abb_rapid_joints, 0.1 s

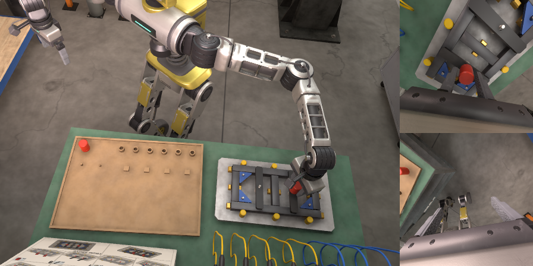R joints 82 54 -57 124 -79 114 -109, 343 -213 226, 0 0 -100, 0 -100 0, 110. L joints 97 121 -97 79 -93 88 -72, 112 697 90, 0 0 -100, -50 -87 0, 41. Torso joints 415. Base. Camera 639 666 1032, -42 -31 -85, -66 75 6
T_ROB_R: MoveAbsJ [81.8,53.9,-57.3,123.7,-79.0,114.2,-109.2], vmax, fine, tool0;
T_ROB_R: g_MoveTo 110.0;
T_ROB_L: MoveAbsJ [97.1,121.5,-97.3,78.6,-93.5,87.9,-72.3], vmax, fine, tool0;
T_ROB_L: g_MoveTo 41.3;
Set_torso [415.4];
Set_base [0.0,0.0,0.0];

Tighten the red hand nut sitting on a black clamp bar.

T_ROB_L: MoveAbsJ [97.0,121.5,-97.3,78.6,-93.5,87.9,-72.3], vmax, fine, tool0;
T_ROB_L: g_MoveTo 1.3;
Set_base [0.0,0.1,0.0];
